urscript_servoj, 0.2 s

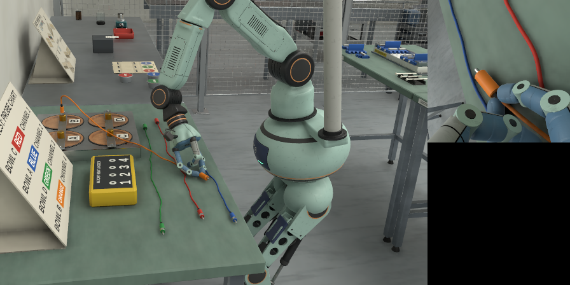R joints -11 36 117 60 51 25, 328 249 14, -29 65 -70, 30 -64 -71, 14, tips 0 28 103, 8 3 143, -9 2 143. Torso joints 265. Base. Camera 641 1574 689, -24 -89 -39, -97 24 5
servoj([-0.1954, 0.6218, 2.0342, 1.0410, 0.8944, 0.4322])
rq_move(229)
set_thumb([0.000, 0.028, 0.103])
set_index([0.008, 0.003, 0.143])
set_middle([-0.009, 0.002, 0.143])
set_torso([0.265])
set_base([0.000, 0.000, 0.0000])

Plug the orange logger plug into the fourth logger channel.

rq_move(255)
set_index([-0.003, 0.003, 0.139])
set_middle([0.004, 0.002, 0.137])
set_base([0.000, 0.000, -0.0001])
